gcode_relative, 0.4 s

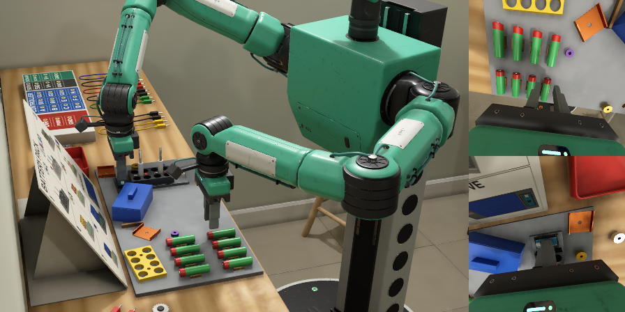R 584 -266 890, 0 0 -100, -31 -95 0, 0. L 532 56 914, 0 0 -100, -30 -95 0, 26. Camera 1294 1138 1767, -53 -71 -46, -81 59 3

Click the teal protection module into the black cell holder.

T1 G91 G1 X-0.8 Y0.2 Z-5.0 A0.0 B0.0 C0.0 S0.4
T2 G91 G1 X-0.4 Y-0.2 Z0.3
